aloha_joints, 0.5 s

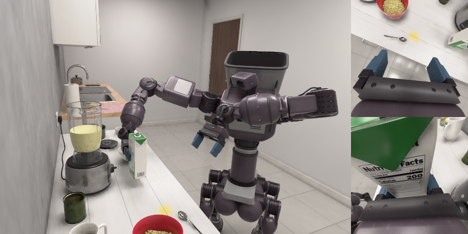R joints 103 103 -116 99 -143 -43 45, 656 -449 939, 62 73 -27, 76 -65 1, 59. L joints 128 39 -90 104 63 -60 -104, 676 -122 1044, 58 -33 -75, -50 -87 -1, 94. Torso joints 139. Camera 1530 80 1398, -90 -35 -26, -37 93 4
[2.240, 0.678, -1.572, 1.819, 1.096, -1.048, -1.811, 1.00, 1.792, 1.802, -2.032, 1.724, -2.494, -0.743, 0.779, 0.63, 0.139]

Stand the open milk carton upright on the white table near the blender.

[2.239, 0.679, -1.572, 1.820, 1.096, -1.048, -1.810, 1.00, 1.689, 1.724, -2.032, 1.669, -2.413, -0.810, 0.657, 0.58, 0.139]
